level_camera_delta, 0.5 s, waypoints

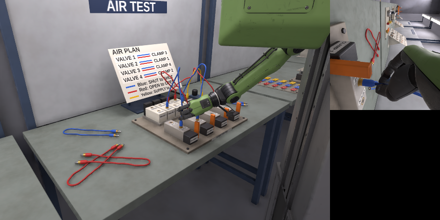R 73 401 869, -70 55 45, -60 -13 -79, 0, tips 20 39 124, 21 57 125, 6 33 91, -11 44 114. Base. Camera 1361, 0 39 92, 100 0 0

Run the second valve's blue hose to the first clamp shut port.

R500487500500500500501t501507498i499490496m500500501r500500500 B500500500
